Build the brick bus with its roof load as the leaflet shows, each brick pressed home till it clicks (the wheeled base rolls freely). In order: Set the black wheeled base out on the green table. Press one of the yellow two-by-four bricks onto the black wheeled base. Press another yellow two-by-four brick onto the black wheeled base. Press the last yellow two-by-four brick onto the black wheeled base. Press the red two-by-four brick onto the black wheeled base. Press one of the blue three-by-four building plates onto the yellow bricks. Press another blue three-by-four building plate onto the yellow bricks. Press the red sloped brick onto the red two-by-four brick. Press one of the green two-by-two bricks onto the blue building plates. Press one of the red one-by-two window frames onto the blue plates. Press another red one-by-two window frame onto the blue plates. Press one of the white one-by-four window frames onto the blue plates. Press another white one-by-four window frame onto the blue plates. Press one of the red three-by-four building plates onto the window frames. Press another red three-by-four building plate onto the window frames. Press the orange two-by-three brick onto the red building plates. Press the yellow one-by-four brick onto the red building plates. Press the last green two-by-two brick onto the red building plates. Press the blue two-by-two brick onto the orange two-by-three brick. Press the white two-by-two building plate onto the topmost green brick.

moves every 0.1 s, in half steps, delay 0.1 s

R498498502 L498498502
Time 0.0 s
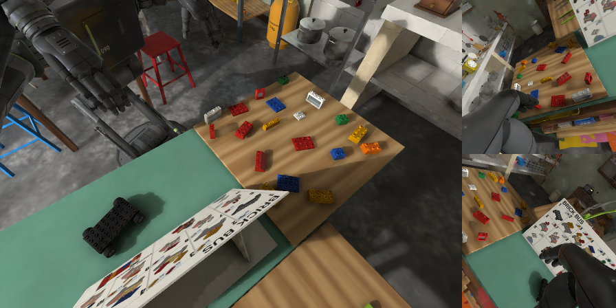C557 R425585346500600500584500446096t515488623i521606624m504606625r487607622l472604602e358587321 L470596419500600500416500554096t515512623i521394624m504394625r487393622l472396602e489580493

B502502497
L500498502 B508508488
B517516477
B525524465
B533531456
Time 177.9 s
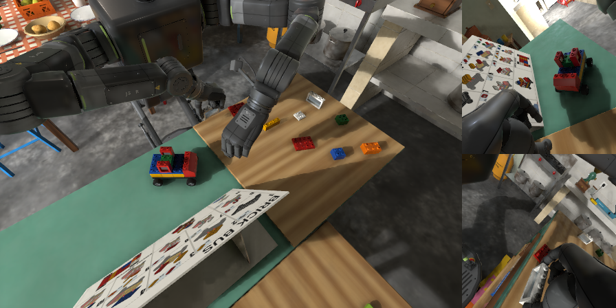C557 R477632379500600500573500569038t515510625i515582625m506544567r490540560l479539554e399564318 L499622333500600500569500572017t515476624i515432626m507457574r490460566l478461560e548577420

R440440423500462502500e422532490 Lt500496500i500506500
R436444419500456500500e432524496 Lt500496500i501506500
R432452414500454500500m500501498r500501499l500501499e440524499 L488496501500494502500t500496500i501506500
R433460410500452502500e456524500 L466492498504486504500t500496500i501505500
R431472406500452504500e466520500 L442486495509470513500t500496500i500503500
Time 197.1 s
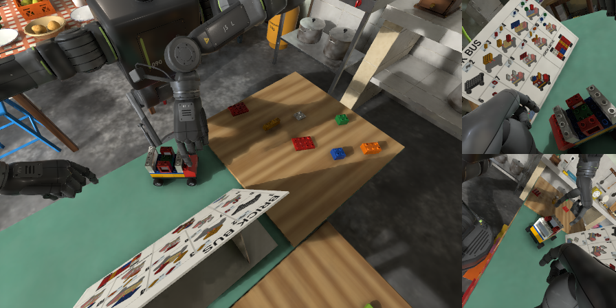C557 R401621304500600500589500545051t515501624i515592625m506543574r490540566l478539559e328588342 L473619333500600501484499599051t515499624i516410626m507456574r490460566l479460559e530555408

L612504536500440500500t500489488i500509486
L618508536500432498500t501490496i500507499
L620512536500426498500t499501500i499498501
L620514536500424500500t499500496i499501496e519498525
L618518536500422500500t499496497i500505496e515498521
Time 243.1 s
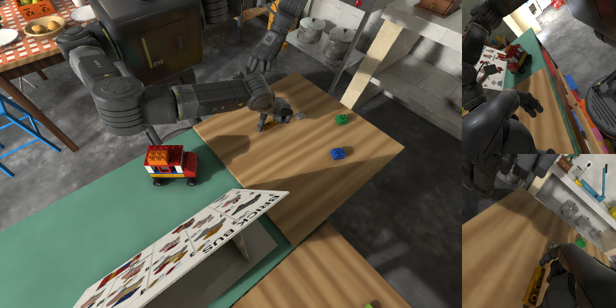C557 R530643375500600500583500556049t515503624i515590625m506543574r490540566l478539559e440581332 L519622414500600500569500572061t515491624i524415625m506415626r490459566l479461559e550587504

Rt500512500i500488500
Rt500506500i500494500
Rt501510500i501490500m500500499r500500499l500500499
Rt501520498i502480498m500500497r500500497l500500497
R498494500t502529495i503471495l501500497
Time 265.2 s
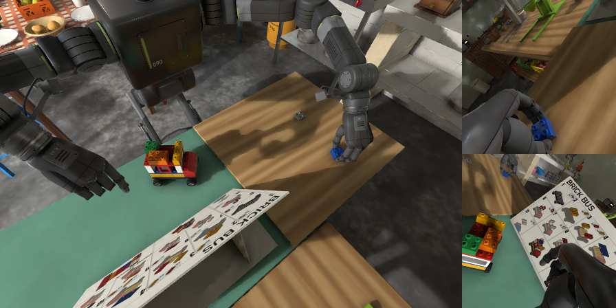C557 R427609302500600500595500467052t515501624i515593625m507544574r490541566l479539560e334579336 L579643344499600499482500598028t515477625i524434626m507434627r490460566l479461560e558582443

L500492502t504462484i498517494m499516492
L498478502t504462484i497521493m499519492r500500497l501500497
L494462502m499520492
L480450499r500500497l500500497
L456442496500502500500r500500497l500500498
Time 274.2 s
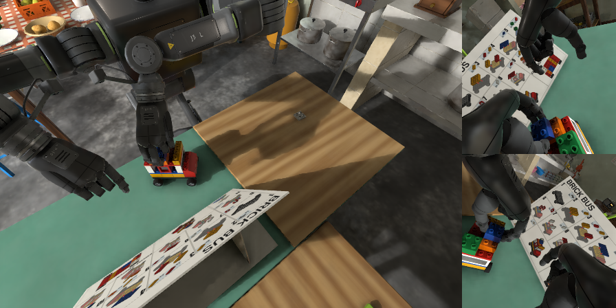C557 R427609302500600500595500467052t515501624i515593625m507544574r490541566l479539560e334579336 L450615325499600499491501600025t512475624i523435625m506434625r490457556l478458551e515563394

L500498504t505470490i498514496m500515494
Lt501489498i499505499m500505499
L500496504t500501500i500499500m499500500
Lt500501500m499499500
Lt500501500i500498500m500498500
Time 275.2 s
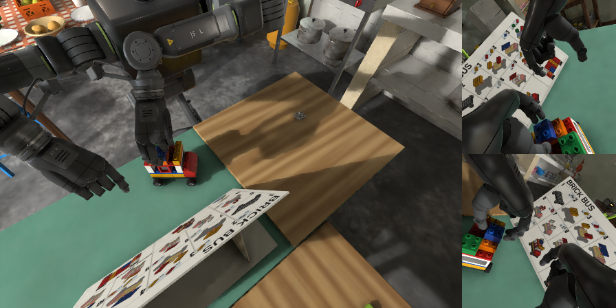C557 R427609302500600500595500467052t515501624i515593625m507544574r490541566l479539560e334579336 L450612325499600499491501600042t513483624i523426625m506425626r490458557l478459552e515562395

L500478502r500502507l501501506
L500490502l500501504
Lr500501505l500501504
hold
hold
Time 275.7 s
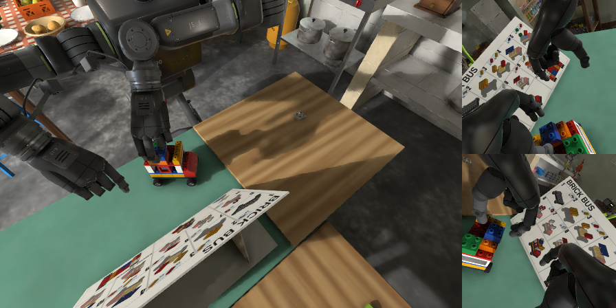C557 R427609302500600500595500467052t515501624i515593625m507544574r490541566l479539560e334579336 L450608325499600499491501600044t514483624i523424625m506423626r490460566l478461560e515560395

Lt501501500i500498500m500501499
Lt501507501i499491501m500510495
Lt500517501i495481501m499523480
Lt500524499i495476499m500530462
Lt500522498i494480497m501522457
Li495489497m501510470
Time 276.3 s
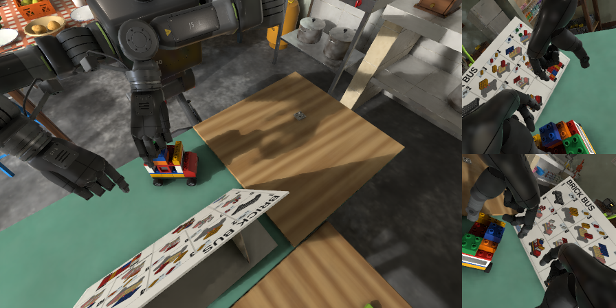C557 R427609302500600500595500467052t515501624i515593625m507544574r490541566l479539560e334579336 L450608325499600499491501600064t515506624i518399625m506455589r490460566l478461560e515560395

hold
Lm500500495
Li500499500
hold
hold
hold
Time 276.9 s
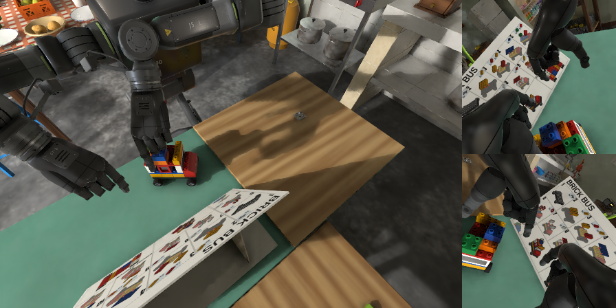C557 R427609302500600500595500467052t515501624i515593625m507544574r490541566l479539560e334579336 L450608325499600499491501600072t515512623i515394624m506456574r490460566l478461560e515560395

L521496515t500495501i500505502
L543496526t500490501i500511502
L568498540500496500500t500488501i500511502e554494537
L583500550500492500500t500489499i500512499e566494549
L597502559500490500500t500489494i500510493e579500564
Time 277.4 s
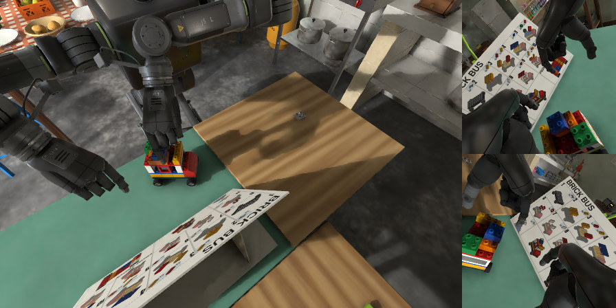C557 R427609302500600500595500467052t515501624i515593625m507544574r490541566l479539560e334579336 L457608330500600499490501600057t515503624i515404626m506456574r490460566l478461560e522560400

L605508564500488500500t500488487i500510488e580506572
L609512566502488500500t501489484i501511484
L609514566502486500500t501491487i501509488
L609518566502484500500t499497498i500503499
L609520564500484498500t500490498i501508498m500500498r500500498l501500498e559520593
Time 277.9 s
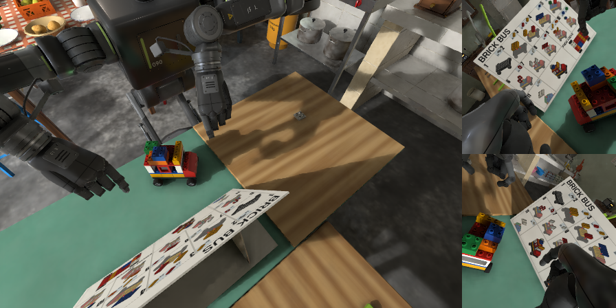C557 R427609302500600500595500467052t515501624i515593625m507544574r490541566l479539560e334579336 L487611347499600499478501598029t516484608i516423608m506456574r490460566l478461560e546564424

L607522564500484498500t500498499i500501499m500500501r499500500l501500500e551522595
L607524564502484500500t501494497i501506496m500500499r500500499l500500499e545526600
L607530564502484500500t500503499i499497499m500500501r500500501l500500501e537530602
L607532564502484500500i500498500
L605534562500484500500t500503500
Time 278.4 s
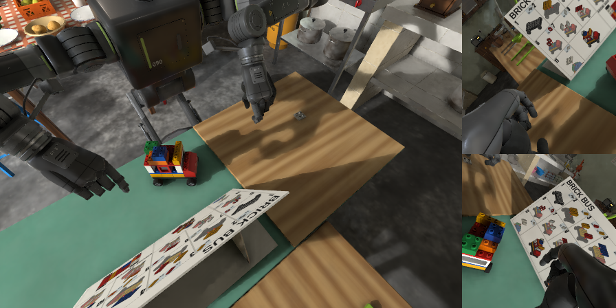C557 R427609302500600500595500467052t515501624i515593625m507544574r490541566l479539560e334579336 L515618363499600499464500593023t516479607i516427608m506456574r490460566l479461559e558571451

L603538561500486500500i500499500
L603544561502486498500
L601548559502486498500e499532592
L591550553500488500500
L582552548500490500500
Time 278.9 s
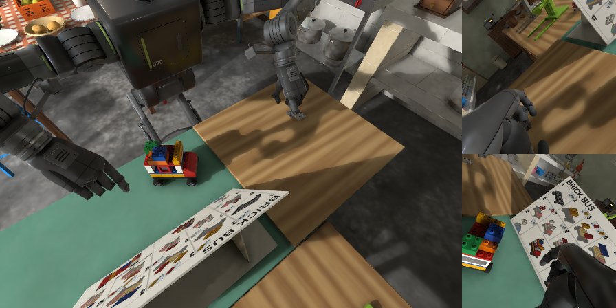C557 R428609302500600500595500467052t515501624i515593625m507544574r490541566l479539560e334579336 L542630378500600500452500588026t516482607i516425608m506456574r490460566l479461560e560581476

L564550539
L548544531500496498500
L535536522
L523528515
L512514507
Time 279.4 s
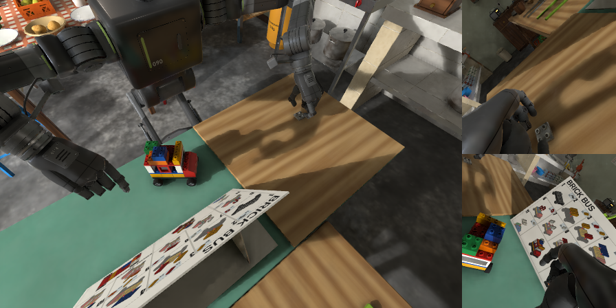C557 R428609302500600500595500467052t515501624i515593625m507544574r490541566l479539560e334579336 L556642386500600500449500586026t516482607i516425608m506456574r490460566l479461560e558587485

hold
hold
L498498502
hold
L500504502
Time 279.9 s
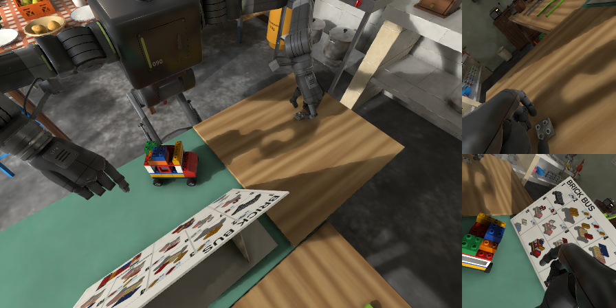C557 R428609302500600500595500467052t515501624i515593625m507544574r490541566l479539560e334579336 L557643386500600500449500586026t516482607i516425608m506456574r490460566l479461560e558587485

L502512502
L502518502
L502518500
L500512500
hold
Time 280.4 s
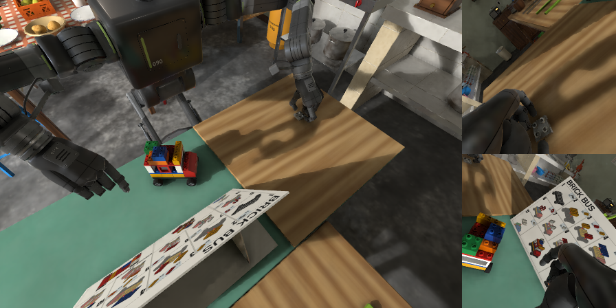C557 R428609302500600500595500467052t515501624i515593625m507544574r490541566l479539560e334579336 L557647386500600500449500586026t516482607i516425608m506456574r490460566l479461560e558588485

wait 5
L498500500
hold
hold
hold
L502498502t501494500i501506500
L502496502498498502500t501489500i501511500
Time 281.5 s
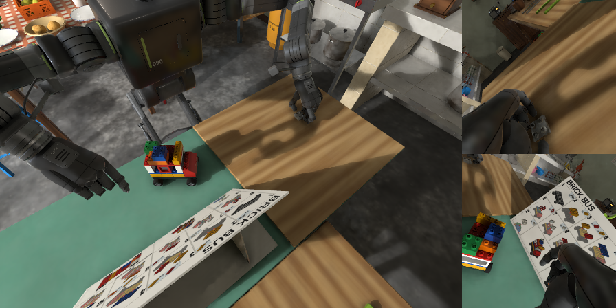C557 R428609302500600500595500467052t515501624i515593625m507544574r490541566l479539560e334579336 L557647386500600500449500586026t516482607i516425608m506456574r490460566l479461560e558588485

Lt501489500i501512500
L500498502500500500500i500505500
Lt500501499
Lt499501497i501506496m500500498r500500498l500500498
Lt500496496i502510495m500500497r500500497
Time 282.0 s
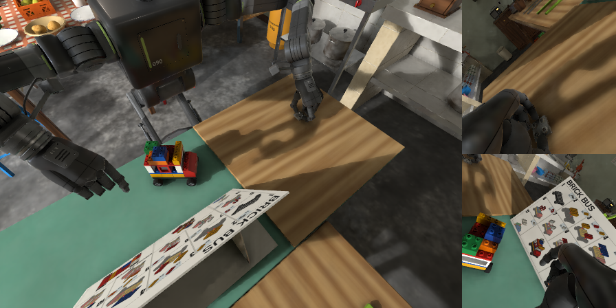C557 R427609302500600500595500467052t515501624i515593625m507544574r490541566l479539560e334579336 L557647386500600500448500586015t517475607i517433608m506456574r490460566l479461559e558588485

Lt500493497i502510496m500500497l501500497
Lt501491498i502509498m500500497r500500497l501499497
L500498500t501492498i501508498m500500497r500500497
L500498500t501491497i501509497m500500497r500500497l501500498
L500498500i501510496m500500497r500500497l500500498
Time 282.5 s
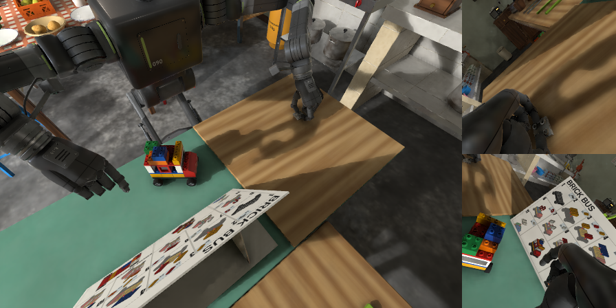C557 R427609302500600500595500467052t515501624i515593625m507544574r490541566l479539560e334579336 L557647386500600500448500586009t517472606i519440606m506456569r490460562l479460556e558588485

L502494500t501493496i502509496m500500497l500500498
L502486500t501496497i501508497m500500497r500499497l500500498
L500478502t500498497i501506497m500500497l500499498
L498474502t500500498i500505498
L498480502t500501498i501504498m500499499r499499499
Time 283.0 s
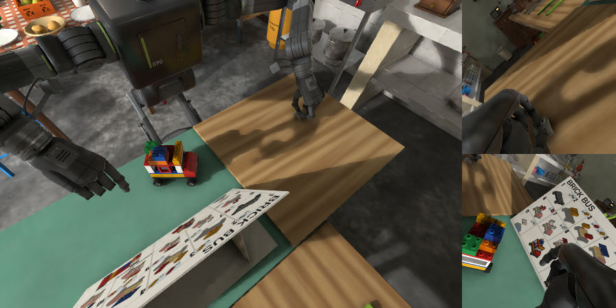C557 R428609302500600500595500467052t515501624i515593625m507544574r490541566l479539560e334579336 L557644386500600500448500586008t517470607i518439608m506456564r491459558l479460552e558587486

Lt500502500i501503499m500499501r499498500l500499501
Lm500500503r500499502l500500502
Lt500499499i501503498
Lt499497499i500503498m500500501r500500501l501500500
Lt500495498i501505498m500499498r500499498l500500499
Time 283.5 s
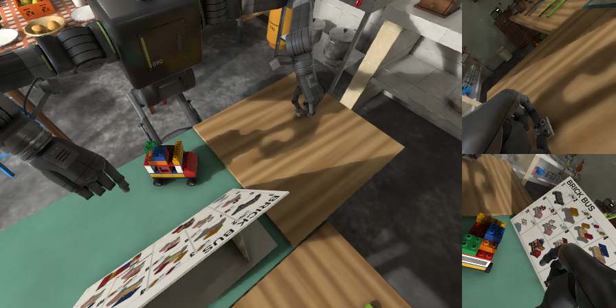C557 R428609302500600500595500467052t515501624i515593625m507544574r490541566l479539560e334579336 L557642386500600500448500586009t517473606i519440607m506456566r490458559l478459554e558587486

Ll500499498
Li501506498m500500497
Lm500500498r499499498
Lt500498498l500500499
hold
